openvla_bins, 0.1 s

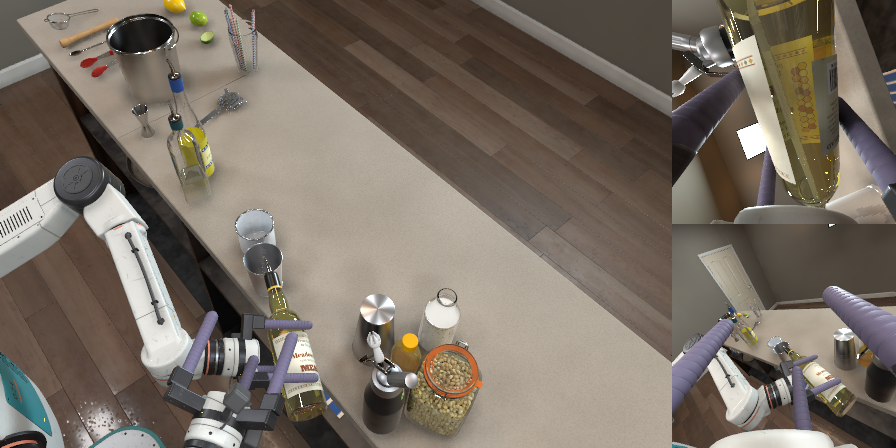R -120 166 816, 24 -73 64, 88 -11 -46, 116. L -58 252 1089, 94 8 32, -31 58 75, 103. Camera 1159, 0 -60 -80

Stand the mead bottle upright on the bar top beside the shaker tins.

128 128 128 128 128 128 255 128 132 134 143 125 131 205
